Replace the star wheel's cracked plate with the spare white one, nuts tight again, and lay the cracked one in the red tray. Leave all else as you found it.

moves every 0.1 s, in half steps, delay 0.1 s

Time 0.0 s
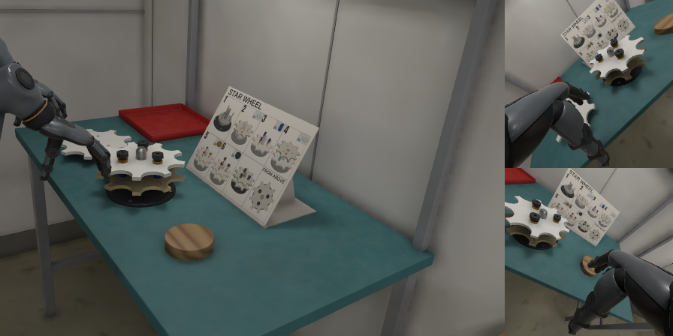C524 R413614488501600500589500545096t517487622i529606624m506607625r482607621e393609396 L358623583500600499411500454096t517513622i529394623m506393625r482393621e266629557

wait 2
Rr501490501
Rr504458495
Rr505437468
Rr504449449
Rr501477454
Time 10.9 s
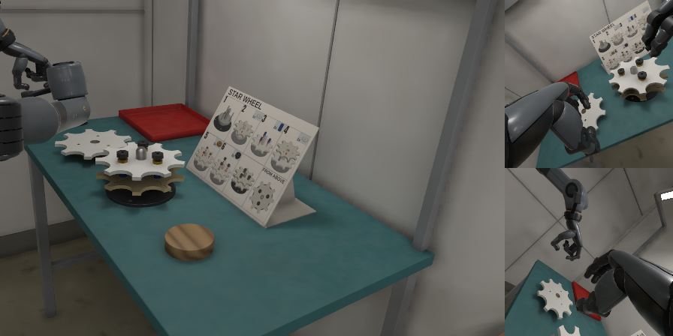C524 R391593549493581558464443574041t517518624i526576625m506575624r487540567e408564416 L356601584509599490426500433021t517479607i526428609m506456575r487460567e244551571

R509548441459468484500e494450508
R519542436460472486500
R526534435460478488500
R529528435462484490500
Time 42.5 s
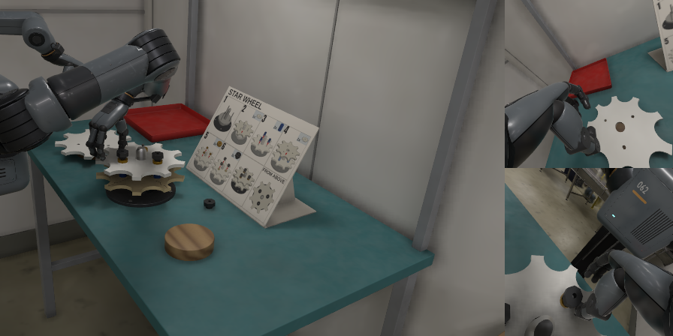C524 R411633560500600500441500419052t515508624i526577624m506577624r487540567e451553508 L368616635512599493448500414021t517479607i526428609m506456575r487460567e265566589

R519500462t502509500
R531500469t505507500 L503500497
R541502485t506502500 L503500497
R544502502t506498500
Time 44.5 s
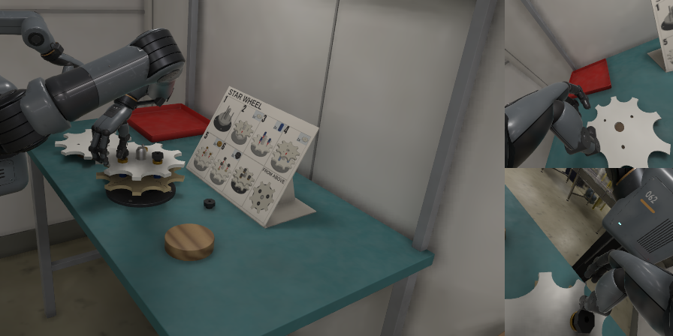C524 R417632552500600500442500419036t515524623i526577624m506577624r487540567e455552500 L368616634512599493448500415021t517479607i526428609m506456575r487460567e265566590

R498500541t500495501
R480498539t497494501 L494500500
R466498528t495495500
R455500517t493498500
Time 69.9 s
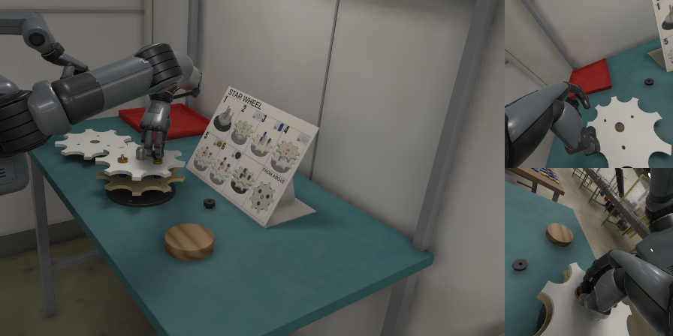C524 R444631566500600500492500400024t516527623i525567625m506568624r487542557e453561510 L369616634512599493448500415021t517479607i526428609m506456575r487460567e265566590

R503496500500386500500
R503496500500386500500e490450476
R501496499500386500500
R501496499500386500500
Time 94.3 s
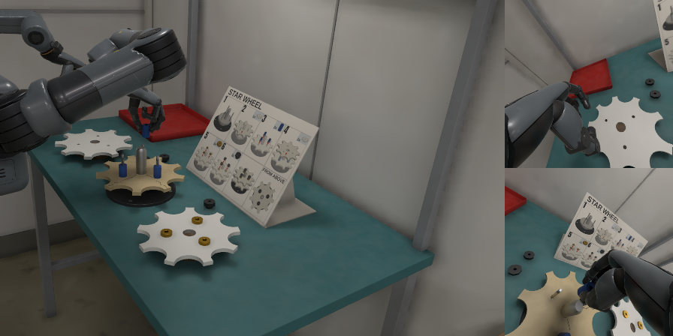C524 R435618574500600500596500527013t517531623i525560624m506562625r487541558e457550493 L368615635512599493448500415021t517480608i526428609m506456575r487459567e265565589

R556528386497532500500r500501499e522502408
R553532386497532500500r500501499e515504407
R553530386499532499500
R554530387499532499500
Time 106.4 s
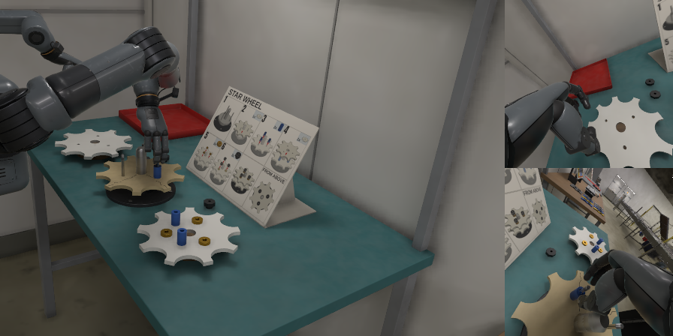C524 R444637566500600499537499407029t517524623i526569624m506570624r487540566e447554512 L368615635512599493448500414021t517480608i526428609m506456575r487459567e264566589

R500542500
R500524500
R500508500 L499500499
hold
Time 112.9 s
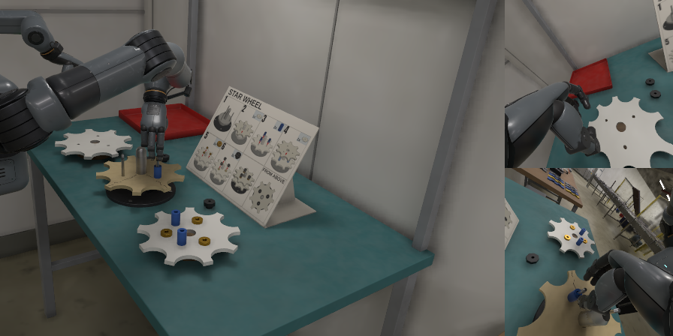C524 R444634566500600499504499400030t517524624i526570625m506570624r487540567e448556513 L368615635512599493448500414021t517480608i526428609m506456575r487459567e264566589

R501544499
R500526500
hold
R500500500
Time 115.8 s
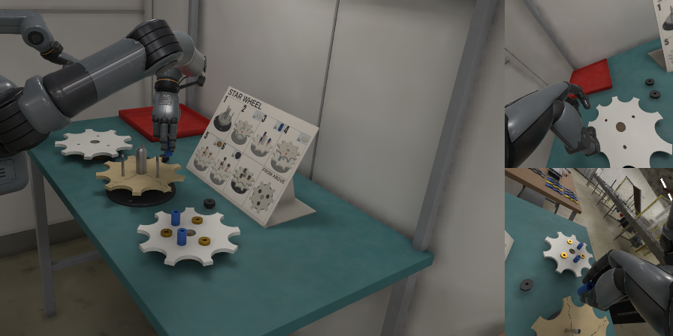C524 R456621550500600500504500400013t517532623i525560624m506563624r487541558e454547497 L368615635512599493448500415021t517480608i526428609m506456575r487459567e264566589

R574520393r500501499e522496405
R574520393e516502405
R573522394e510508411
R571536396e508514419
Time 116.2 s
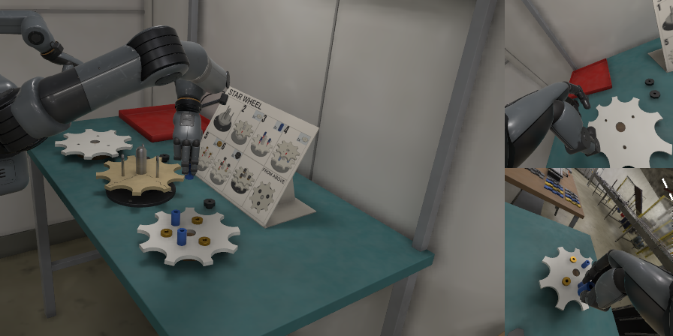C524 R471625529500600500503501400013t517532623i525560624m506563624r486542556e459546475 L368615635512599493448500415021t517480608i526428609m506456575r487459567e264566589

R566554407e508520434
R547570434e510526465
R529580461e513528493
R513568482
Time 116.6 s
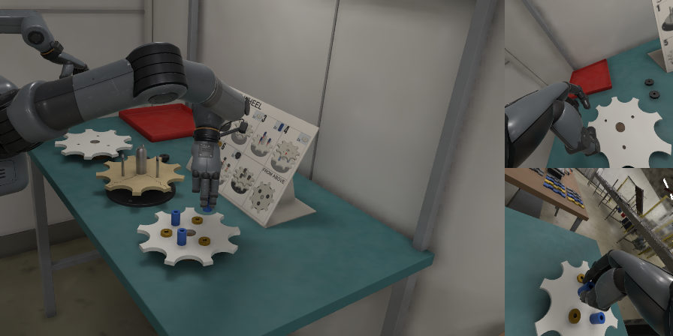C524 R485638509500600500503500400013t517532623i525560624m506563624r486542556e461551461 L368615635512599493448500415021t517480608i526428609m506456575r487459567e264566589

R503548494
R500534500e510522504
R500524500e508522500
R500514497
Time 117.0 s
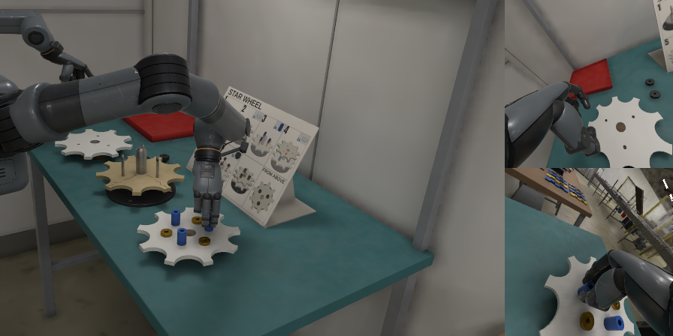C524 R486649508500600500503500400013t517532623i525560624m506563624r486542556e464556463 L368615635512599493448500414021t517480608i526428609m506456575r487459567e264566589

hold
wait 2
R500502500t501509498i500495499m500496499
R500500500t500503499i500498499m500499499
Rt500499500i500501500m500501500
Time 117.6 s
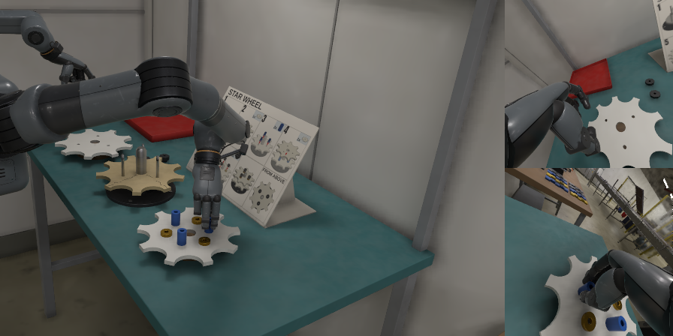C524 R486649507500600500503500400013t517532623i525560625m506562624r486542556e464557462 L368615635512599493448500414021t517480608i526428609m506456575r487459567e264566589

R500498500t500499500m500501500
Rt500499500i500502500m500502500
R500494500t500498500i500503500m500503500
R500478500t500495500i501507500m500506500r500499502
R500462500t500494500i501507500r500499505
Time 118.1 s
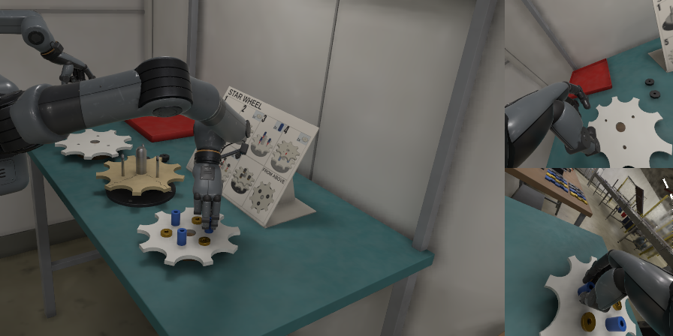C524 R486649507500600500503500400018t516529624i525563624m506565624r486542556e464557462 L368615635512599493448500415021t517480608i526428609m506456575r487459567e264566589

R500456500r500499505
R499460501r500499506
R499476501r500499505
Rr500499504
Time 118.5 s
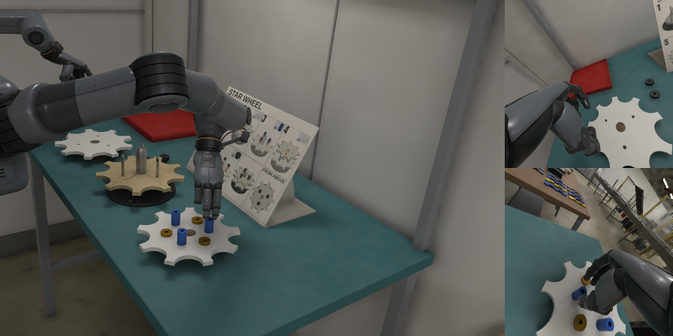C524 R486640507500600500503500400029t516524624i526570624m506570624r487541562e463554459 L368615635512599493448500415021t517480608i526428609m506456575r487459567e264566589

hold
Rr500500501
Rr500500501
Rt500496501i500506502m500496498
Rt500485502i501517503m500484487
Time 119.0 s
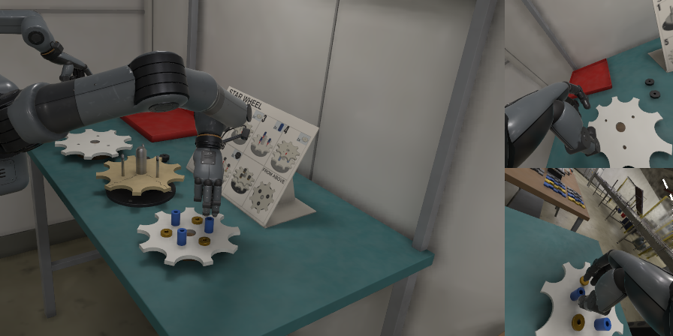C524 R486639508500600500503500400030t516524624i526570624m506570624r487540566e462554459 L368615635512599493448500415021t517480608i526428609m506456575r487459567e264566589

Rt500473500i502525501m500475468
Rt501470497i503528497m500481463
Rt501478496m500492471
Rm500498482
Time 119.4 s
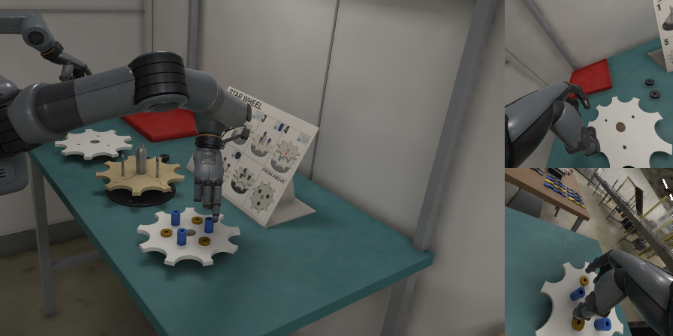C524 R486639508500600500503500400055t517499624i528596626m506546594r487540567e462554459 L368615635512599493448500414021t517480608i526428609m506456575r487459567e264566589

Rt500495499
Rm500499495
Rm500500498
hold
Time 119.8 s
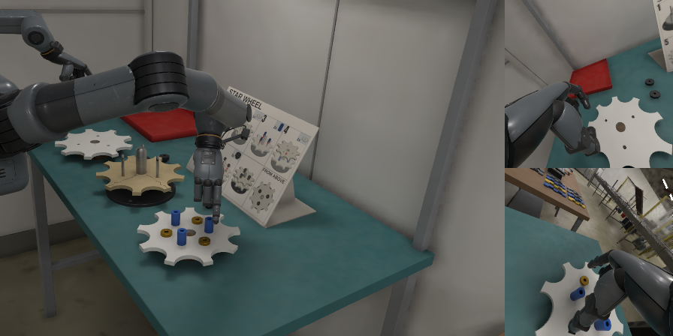C524 R486639508500600500503500400071t517487622i529605624m506544576r487540567e462554459 L368615635512599493448500414021t517480608i526428609m506456575r487459567e264566589

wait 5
R490498513499482501500t500511502i499492501 L510506485500498500500
R477498528499460501500t500516501i499486501 L523514466499494499500
R463496548499434501500t500517497i499486499 L539524445497488497500
R453496563497414503500t500513492i499488493e493476530 L551532427496484496500
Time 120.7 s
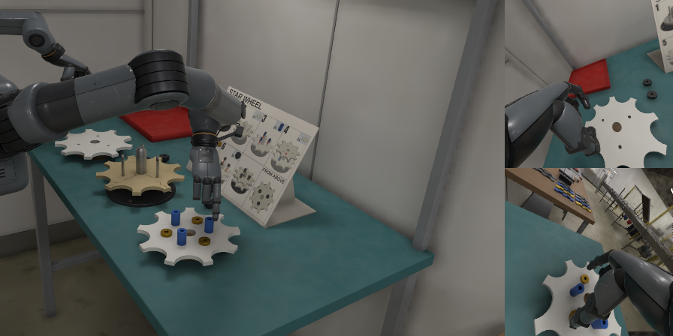C524 R484639510500600499518499402058t517496623i528596625m506544575r487540567e462553460 L370617631513599493450500413021t517480608i526428609m506456575r487459567e265565590

R447496572496402501500t500512485i499488486e490472535 L560538413496482496500
R446496573496400501500t500511488i499489486e490476530 L564538408496480496500
R444496572496400501500t500510492i499490491e489478523 L566538404497478494500
R444496572496400501500t500501500i500499500e490482518 L566540404496480493500
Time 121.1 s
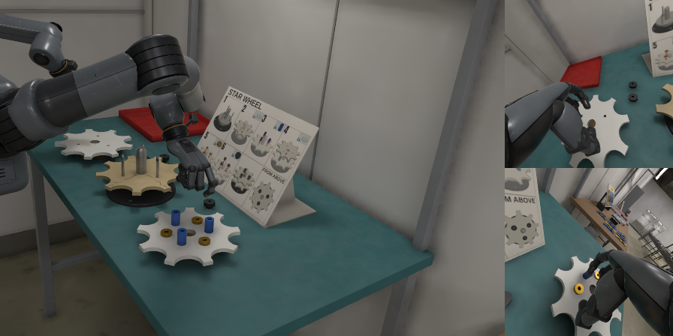C524 R474638523500600496571497430033t517512612i527580614m506544575r487540567e460548467 L381624616516598492460499408021t517480608i526428609m506456575r487459567e278560601

R444496572497398500500t500505498i499495498m500500498r500500498e490482510 L564542406496480493500
R444498572499400499500t500500499i500499499m500500499r500501500 L563544410497480494500
R447508569499404499500t500504499i500495498r500500499 L557550418497482494500
R452522562499412499500t500501500i500499500m500500501r500500501 L547556431497484494500e644510512
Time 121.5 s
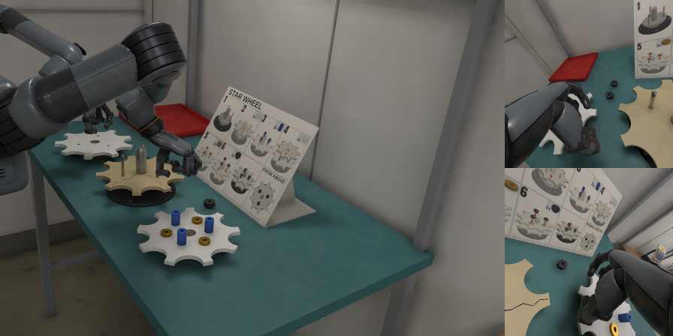C524 R460637541505600494599495509022t517520607i526573609m506544574r487540566e458544470 L398634594522597493477499403021t517480608i526428609m506456575r487459567e309554613

R466532542501440499500i500498500 L529552458497490497500e598516502
R483536520501472499500t500504499i499496499m500500498r500500498 L510542482499496499500
R494522506501492501500t500499500i500501500m500500501r500500501 L501522496
R499506501t500499500m500500501r500500501 L497506500
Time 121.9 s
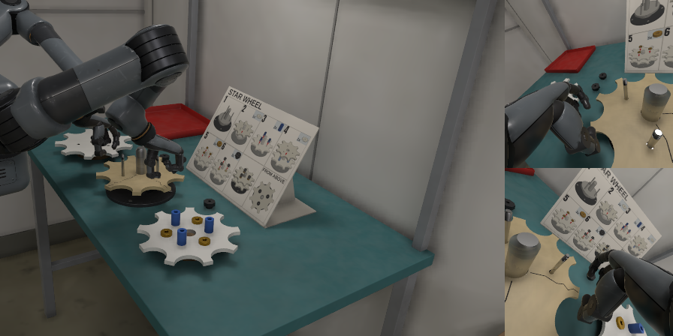C524 R453644550510599496585494553019t517521607i526570608m506544574r487540566e459546474 L405645584525597494484498401021t517480608i526428609m506456575r487459567e331557615

hold
hold
R501500499 L501500499
hold
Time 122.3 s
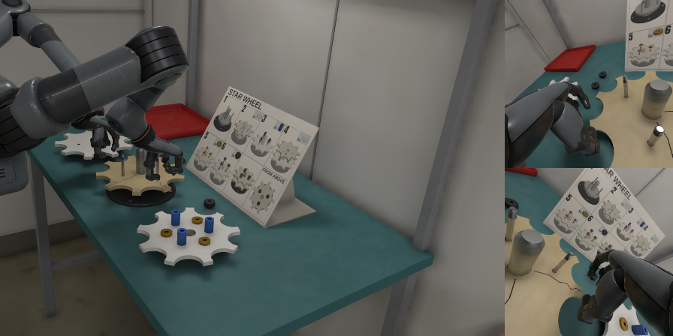C524 R453644551509600497584494553021t517521607i526572608m506544575r487540567e459546474 L405645584526596494484498401021t517480608i526428609m506456575r487459567e332558615

hold
hold
R501514499501500499500 L500512500
R501530499 L501526499
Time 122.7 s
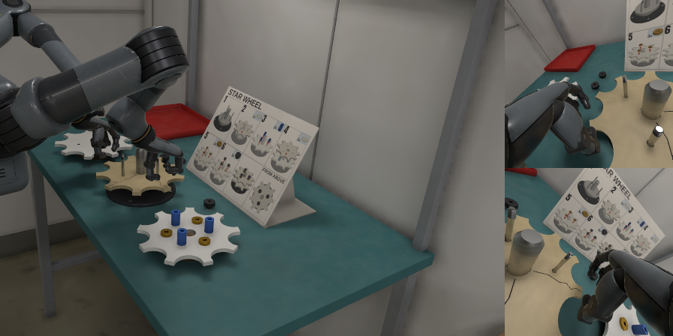C524 R453644551509600497585494553021t517520607i526572608m506544575r487540567e459546474 L405646584525596494484498401021t517480608i526428609m506456575r487459567e332558615

R503536500501500499500 L503534500
R503534500 L501532501500500503500
R500530500 L500528500
R499524499 L499524499500500500500
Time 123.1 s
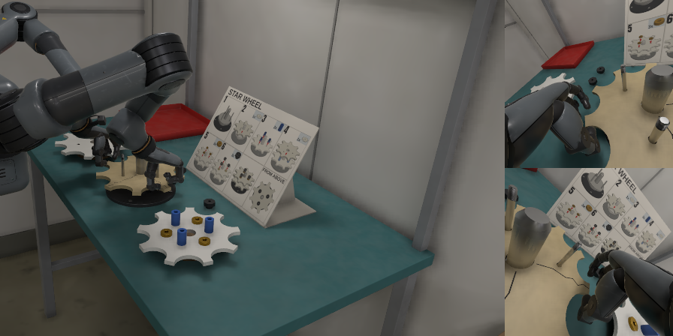C524 R453652551510600498585493553021t517520607i526572608m506544575r487540567e461549477 L405653584524597494484498401021t517480608i526428609m506456575r487459567e335561615

R499514499 L499514499
L500504500
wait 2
R500500500t500502500i500498500 Lt500498500i500503500
Rt500508500i499492500 Lt500492500i499509500
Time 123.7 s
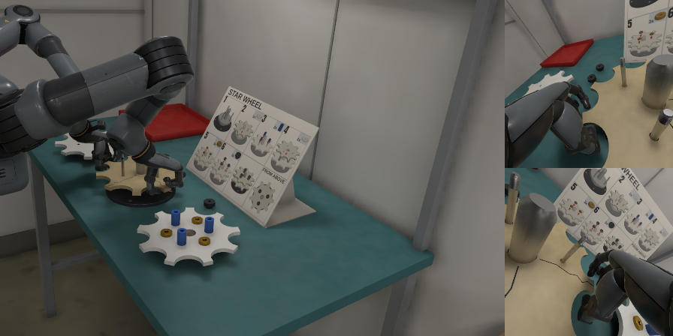C524 R453655550510600498585493553021t517521607i526572608m506544575r487540567e461551479 L405655584525597494484498401021t517480608i526428609m506456575r487459567e337563616

Rt500511500i499489500 Lt500489500i499512500
Rt500510500i499489500 Lt500490500i499512500
Rt500503500i500495500 Lt500495500i500503499
Rt501497499i500497498m500500499r500500499 Lt501498497i499507495m500500499r500500499
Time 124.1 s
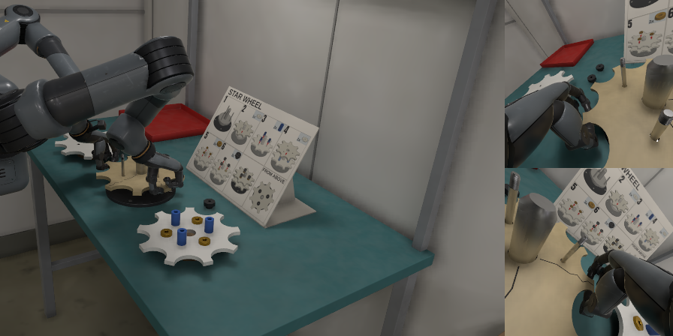C524 R453655551510600498585493553008t517529608i525563609m506544575r487540567e461551479 L405655584525597494484498401008t517472608i525438610m506456575r487459567e337563616

Rt501506496i499489494m500500497r500500497 Lt502490494i499514490m500500497r500500497
Rt503515492i499483489 Lt502491495i499513492
Rt503518492i499483489m500500497r500500497 Lt502490496i499513494m500500497r500500497
R499496499503500497500t503520491i498480488m500500497r500500497 L499496499503500497500t503488495i499515493m500500497r500500497
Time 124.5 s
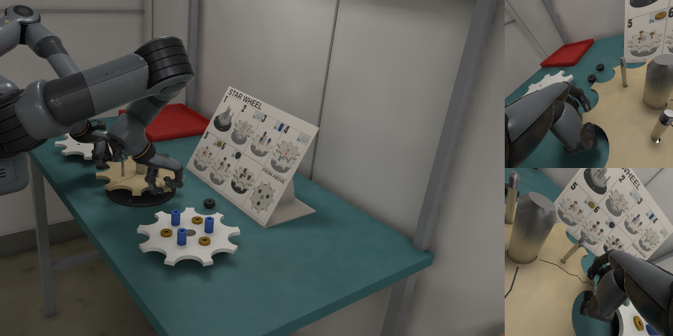C524 R453655551510600498585493553007t517529606i525560607m506544572r487540564e461551479 L405655584525597494484498401008t516472607i525439609m506456572r487459564e337563616

R499494499507500496500t503521491i498480489m500500497r500500497 L499494499506500494500t503486494i499517491m500500497r500500497
R499484499t504520491m500500497r500500497 L499486499t503484493i498519489m500500497r500500497
R499474499i498480487m500500497r500500497 L499474499503502500500t503482492i498520487m500500497r500500497
R499458499e489474480 L499458499t503480491i498522484m500500497
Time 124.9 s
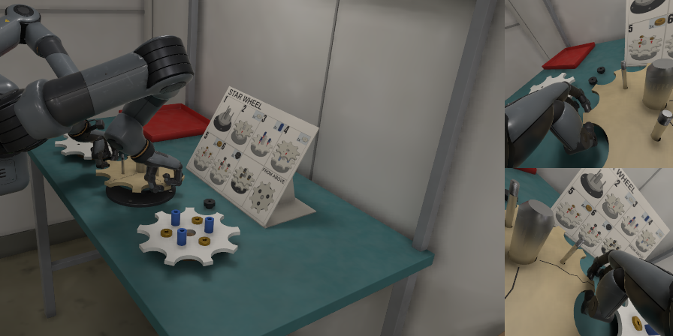C524 R453653551511599501585490552006t516530606i525560609m506544569r487540561e461551478 L405654584527596496485500401007t517471607i525439610m506456569r487459561e337563615

R500446500m500500497r500501498 L499446499m500500497r500499498
R500438500 L499440499m500500497r500499498
R501438499 L499438496m500499498
R501440499i498479485m500501498r500501498 L500438497
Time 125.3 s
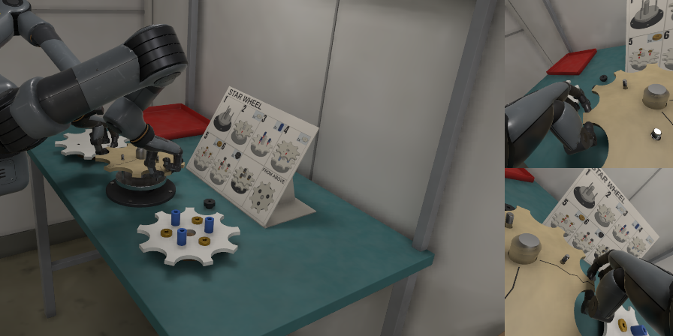C524 R453641551511599501585490552006t516530606i525561609m506544565r487541558e459545472 L405642584527596497485501401006t517470607i525439610m506456564r487458557e332557614

R500442500 L500440500t503481492r500499499
R499448499 L499448499e472474491
R499460499 L499462499
R500480500 L500480500
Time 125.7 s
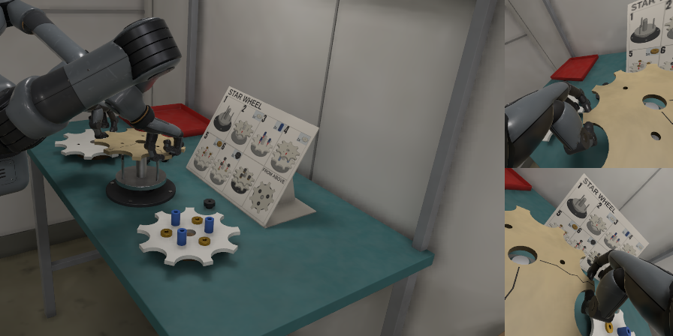C524 R453631550511599501585490552006t516530606i525560609m506545564r487542556e457542465 L405631584526596497485501401007t517470607i525439610m506455564r486458557e326551613

hold
hold
hold
R500498500 L499498499
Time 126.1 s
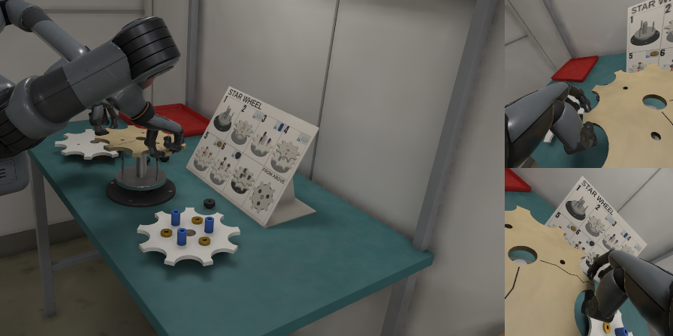C524 R453628551511599501585490552006t516530606i525560609m506545564r486542556e456541464 L405629584526596497485501401007t517470607i525439610m506455564r486457556e325550612

B505500507
B514500520
R501500504 L500500503 B524501537
B533502552
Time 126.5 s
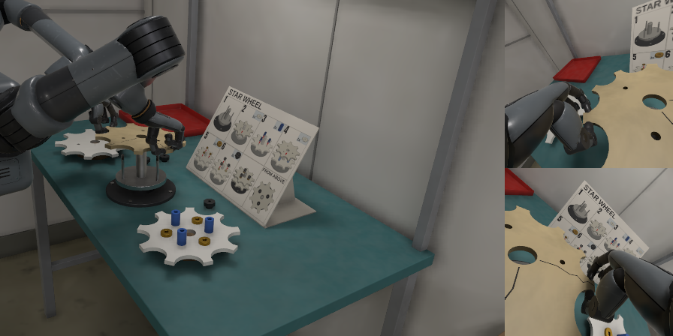C524 R454628554512599501584489554006t516530606i525560609m506545564r487542556e459541468 L405628586527596498487502401007t517470607i525439610m506455564r486457556e325550614

R500502511t505519492r500501500 L500502511 B540502562
L497500506499500499500 B546503568
R499500501500498500500 L497500500i498523483 B549504573
B549504574
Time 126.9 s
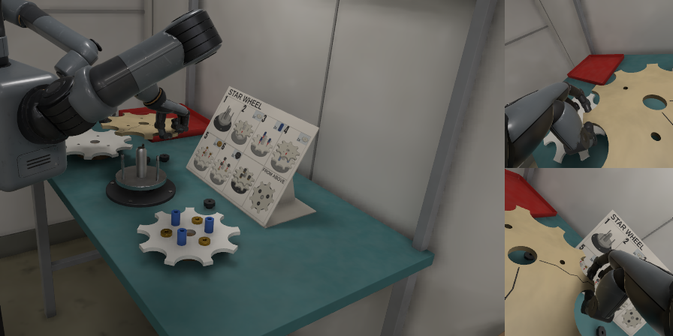C524 R453628586511599503573490568006t516530606i525560609m506545564r486543556e472541501 L399628609527596502505501400007t517470607i525439610m506455564r486457556e315550621

B547504570
R497498500 B544503564
B539503556
B532502545
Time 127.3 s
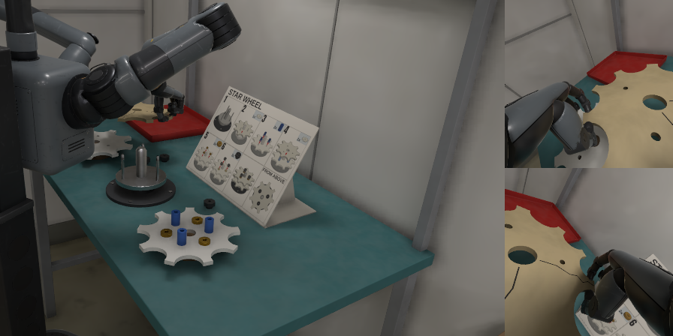C524 R442628627510599505554490583006t516530606i525560609m506545564r486543556e481541544 L384629636525596508528501404007t517470607i525439610m506455564r486457556e301550628

R500496494 L499496496500504500500 B523501531
B513501516
R503496492i498478484 L503496492
hold
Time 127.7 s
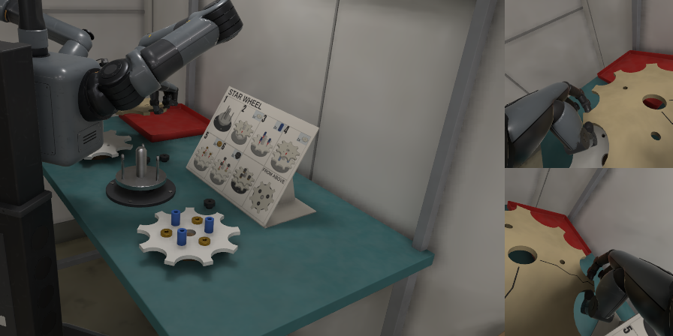C524 R436628641509599506547490588006t516530606i525560609m506545564r486543556e482541566 L378629646525596510535500406007t517471607i525439610m506455564r486457556e294550631

hold
R500498500501500499500
hold
hold
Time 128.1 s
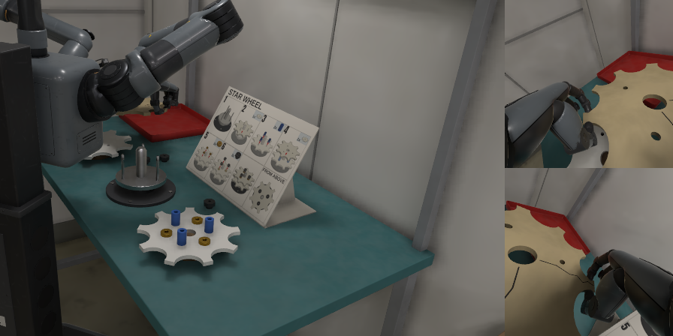C524 R437628640510599506547490587006t516530606i525560609m506545564r486543556e482541566 L379628645525596510535501406007t517471607i525439610m506455564r486457556e295550631

Lt503482493i498523482
hold
hold
hold
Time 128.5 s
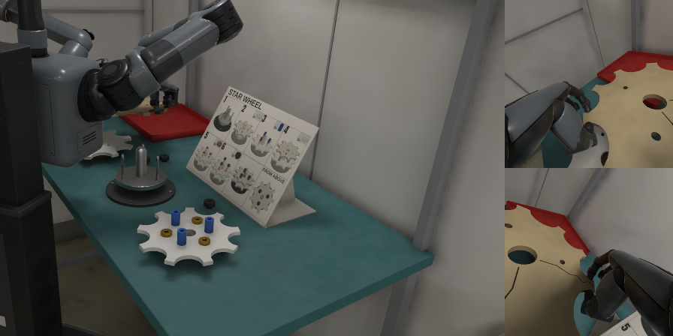C524 R437628640510599506547490587006t516530607i525560609m506545564r486543556e482541566 L378629645525596510535501406007t517471607i525439610m506455564r486457556e295550631

R503504511500502500500 L504504516
R507508524500504500500 L508508531500504500500
R512516541500506500500 L514514554500508500500
R517522554500508500500 L521520572500512500500
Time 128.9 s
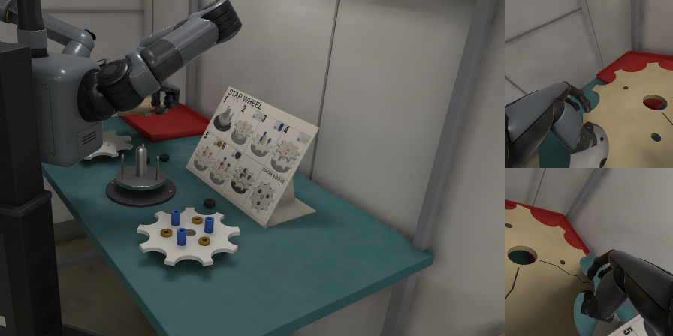C524 R438629644510599506549490586006t516530607i525560609m506545564r486543556e481541568 L379630650524596510534501406007t516471607i525439610m506455564r486457556e295551631

R519526565501510499500 L525526588500514500500
R521528572503510500500 L528530596501514499500
R521530575501512501500 L528528599500514497500e518522516
R521530575500512500500 L529528601500514497500
